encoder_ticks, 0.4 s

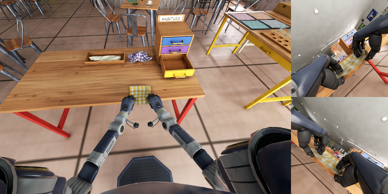R joints -93 -14 65 75 28 15 -14, 539 -75 2, 69 26 -67, 63 23 74, 17, tips 15 30 124, 21 63 126, 4 62 126, -13 60 121, -27 62 109. L joints -97 -7 71 74 19 13 -11, 540 36 3, 68 -27 -68, -63 25 -73, 14, tips 15 -32 124, 21 -61 126, 4 -62 126, -13 -61 121, -28 -62 110. Torso joints 591. Base. Head -6 54. Camera 104 -7 662, 58 -6 -81, -10 -100 0
985,1891,2791,2905,2368,2223,1891,17,15,30,124,21,63,126,4,62,126,-13,60,121,-27,62,109,941,1966,2855,2893,2263,2191,1919,14,15,-32,124,21,-61,126,4,-62,126,-13,-61,121,-28,-62,110,591,0,0,2048,1984,2667

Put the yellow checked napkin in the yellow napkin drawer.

990,1887,2778,2901,2369,2251,1896,4,15,39,123,21,54,125,4,56,125,-13,54,121,-27,56,109,962,1961,2825,2887,2272,2224,1916,0,18,-61,112,20,-42,119,4,-52,122,-13,-53,121,-27,-55,110,591,0,0,2048,1985,2667
